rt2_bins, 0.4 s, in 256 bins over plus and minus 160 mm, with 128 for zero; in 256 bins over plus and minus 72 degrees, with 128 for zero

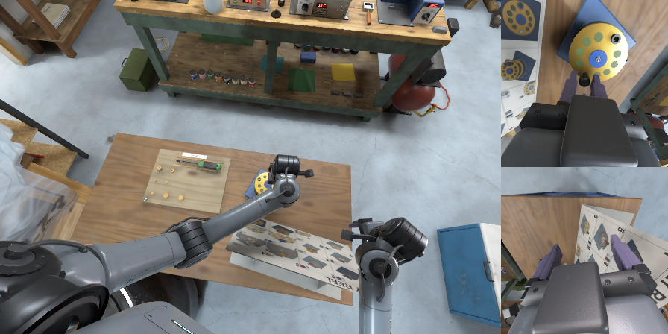R 401 -246 199, 0 0 -100, -86 -52 0, 94. L 474 51 104, 0 0 -100, 92 39 0, 29. Base. Camera 210 27 911, 33 18 -93, 47 -88 0

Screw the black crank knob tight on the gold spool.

0 128 128 128 128 128 128 0 128 128 128 128 128 128 251 128 128 128
